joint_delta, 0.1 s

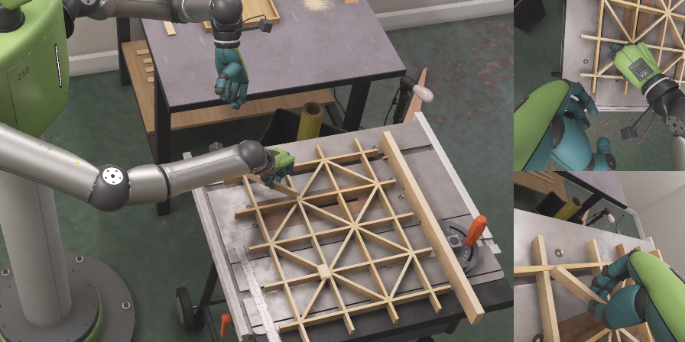R joints 76 -8 -93 48 97 -42 -45, 601 217 44, 21 2 -98, 0 100 2, 2, tips 15 38 124, 24 56 125, 7 55 125, -10 43 56, -22 42 50. L joints 32 53 -10 124 81 -97 131, 462 215 240, 15 -89 -44, -29 -46 84, 19, tips 17 -23 106, 17 -71 107, 6 -43 74, -10 -40 66, -21 -39 59. Camera 998 -1004 1636, -22 60 -77, 90 44 8

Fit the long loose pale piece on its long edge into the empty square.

R497496507488509490489498t501516494i499494498m499492496r500500500l501499500 L500500500500500500500501t500500500i500500500m500500500r500500500l500500500
